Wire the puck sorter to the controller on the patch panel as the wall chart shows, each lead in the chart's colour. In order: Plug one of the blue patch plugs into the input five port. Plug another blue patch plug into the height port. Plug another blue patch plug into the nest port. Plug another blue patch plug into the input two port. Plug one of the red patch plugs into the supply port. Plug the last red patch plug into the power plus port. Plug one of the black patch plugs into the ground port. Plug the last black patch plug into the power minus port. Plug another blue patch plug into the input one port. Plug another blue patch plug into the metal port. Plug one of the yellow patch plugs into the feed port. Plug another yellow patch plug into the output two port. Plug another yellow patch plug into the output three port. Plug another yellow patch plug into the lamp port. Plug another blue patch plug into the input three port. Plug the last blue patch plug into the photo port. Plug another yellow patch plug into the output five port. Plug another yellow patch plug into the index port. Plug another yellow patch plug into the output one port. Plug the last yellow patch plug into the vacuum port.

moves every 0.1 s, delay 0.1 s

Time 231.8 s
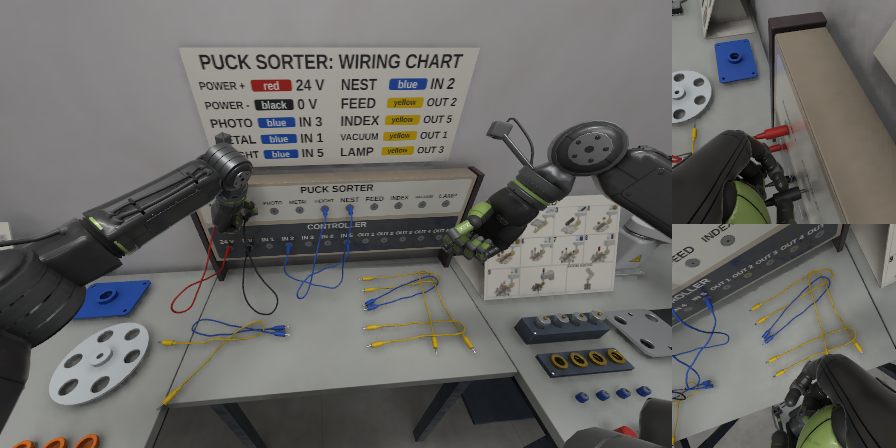C536 R546570329418549470531582548014t517527606i517567608m507543574r490540566l479540559e624555277 L441589378530578555590458510002t517466606i519444609m507454562r490457555l478458550e412554288 E483536

hold
hold
hold
L500498502
L499498505500499500500
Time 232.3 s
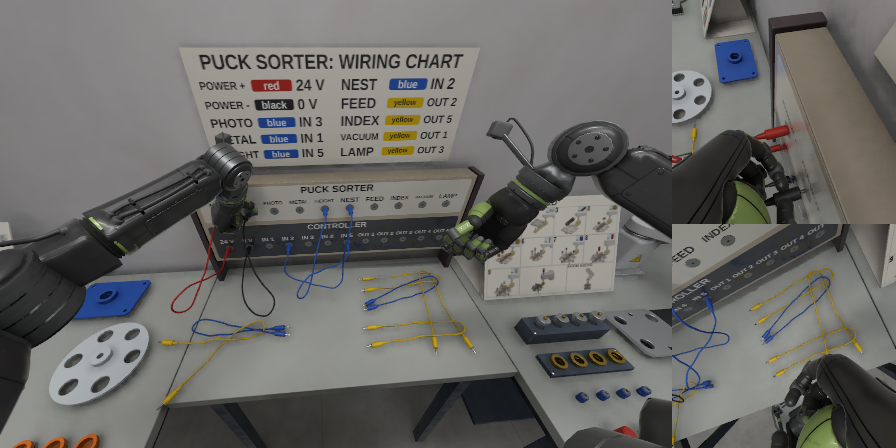C536 R546570329418549470531582548014t517527606i517567608m507543574r490540566l479540559e624555277 L441589378530578555590458510002t517466606i520444609m507454562r490457555l478458551e412554289 E483536

L499497507t502490496i501511493m500501501
L499497508t504489495i502513492
L499499507t504487493i503514490
L498500506t504485492i503516489
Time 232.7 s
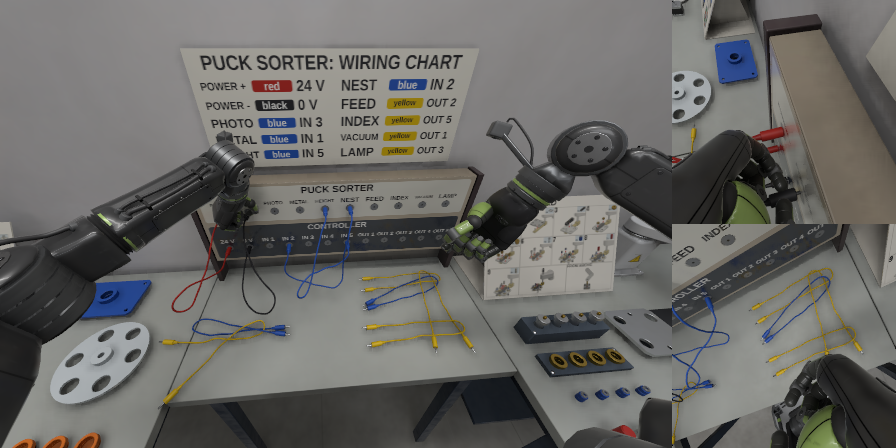C536 R546570329418549470531582549014t517527606i517567608m507543574r490540566l479540559e624555278 L441589381530578555590458511001t516466606i518444609m507455563r490457555l478458551e415554290 E483536

L499500505t504484491i504517488
L501500505t504483491i504518487
L500498504
L499497504
